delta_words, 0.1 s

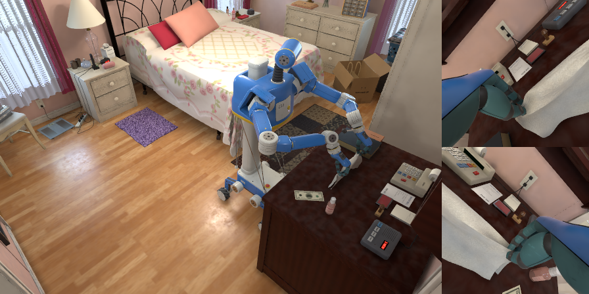R 626 1165 1115, 0 100 0, 69 0 -72, 0, tips 16 41 123, 21 54 124, 4 55 124. L 793 1165 1269, 0 100 0, -69 0 72, 0, tips 16 -36 126, 22 -50 126, 4 -50 126. Base. Camera 2121, -1 66 76, 100 2 0

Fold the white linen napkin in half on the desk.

R right 6 up 36 near 5 tipaway 0t501510496i499492497m500497499 L right 5 up 36 near 6 tipaway 0t501487496i499508497m500504498 B500500500
